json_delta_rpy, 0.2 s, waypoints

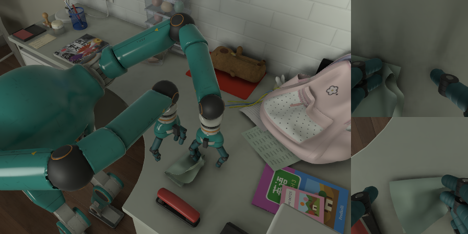R 411 184 90, 1 1 -100, 14 99 1, 80, tips 0 -49 145, 12 48 147, -12 48 147. L 522 262 20, 8 -6 -99, 99 12 7, 60, tips 0 35 145, 12 -42 145, -12 -43 146. Camera 754 -259 829, -40 56 -73, 82 57 -1

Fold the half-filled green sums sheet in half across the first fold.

{"right": {"position": {"x": -9.1, "y": 10.6, "z": -18.2}, "rotation": {"roll": 0.0, "pitch": 0.2, "yaw": 0.0}, "thumb": {"thumb_x": 0.0, "thumb_y": 0.0, "thumb_z": 0.1}, "index": {"index_x": 0.0, "index_y": -0.3, "index_z": -0.2}, "middle": {"middle_x": 0.0, "middle_y": 0.4, "middle_z": 0.0}}, "left": {"position": {"x": 0.7, "y": 1.7, "z": -8.9}, "rotation": {"roll": 0.3, "pitch": -0.3, "yaw": 0.0}, "grip": 0.60, "thumb": {"thumb_x": 0.0, "thumb_y": 5.5, "thumb_z": 0.0}, "index": {"index_x": 0.0, "index_y": -16.7, "index_z": 1.1}, "middle": {"middle_x": 0.0, "middle_y": -7.2, "middle_z": 0.5}}}
